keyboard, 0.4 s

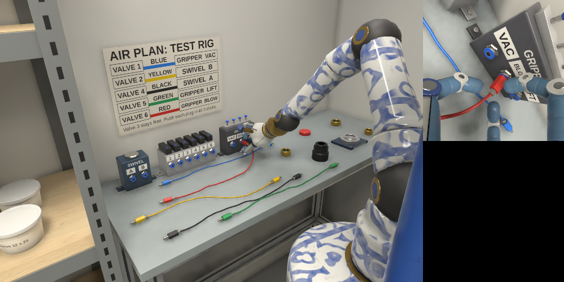R 110 487 1029, -42 62 67, 55 -41 73, 32, tips 0 -24 133, 21 12 132, -20 12 132. Base. Camera 532, -2 41 91, 100 5 0

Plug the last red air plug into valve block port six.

> d5 r11 s7 k3 l2
